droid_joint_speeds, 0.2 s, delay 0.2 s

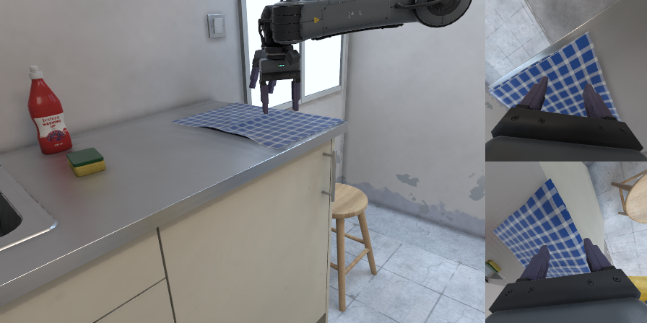R joints 6 34 -25 92 -57 -38 -45, 421 -203 979, 22 32 -92, -71 -60 -38, 66. L joints -13 -2 -3 104 -61 -93 -8, 310 144 991, 0 0 -100, 95 30 0, 68. Torso joints 713. Base. Camera 197 1016 1203, 23 -90 -38, -97 -22 -7

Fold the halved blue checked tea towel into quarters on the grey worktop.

[-0.50, 0.13, 0.17, -0.07, 0.45, 0.97, -0.61, 0.34, 0.39, -0.02, -0.01, -0.40, -0.11, 0.00, -0.37, 0.27, 0.000, 0.000, 0.000, 0.00]
